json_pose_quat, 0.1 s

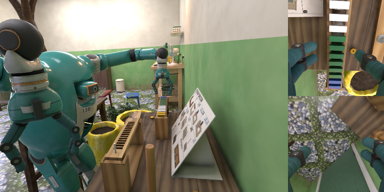R 310 -462 294, 0 0 -100, 67 74 0, 84, tips 0 -51 145, 12 50 147, -12 50 147. L 482 296 229, 0 -1 -100, -100 -5 0, 62, tips 0 40 145, 12 -39 146, -12 -39 146. Base. Camera 589 -726 504, -21 94 -28, 98 20 -6
{"right": {"position": [0.310, -0.462, 0.294], "rotation": [0.002, -0.362, -0.932, 0.000], "gripper": 0.084, "thumb": [0.000, -0.051, 0.145], "index": [0.012, 0.050, 0.147], "middle": [-0.012, 0.050, 0.147]}, "left": {"position": [0.482, 0.296, 0.229], "rotation": [0.003, 0.724, -0.690, 0.001], "gripper": 0.062, "thumb": [0.000, 0.040, 0.145], "index": [0.012, -0.039, 0.146], "middle": [-0.012, -0.039, 0.146]}, "base": [0.000, 0.000, 0.000]}

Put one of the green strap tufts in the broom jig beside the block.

{"right": {"rotation": [0.002, -0.362, -0.932, 0.001], "index": [0.012, 0.050, 0.146], "middle": [-0.012, 0.051, 0.146]}, "left": {"position": [0.483, 0.297, 0.198], "rotation": [0.002, 0.725, -0.689, 0.001]}}
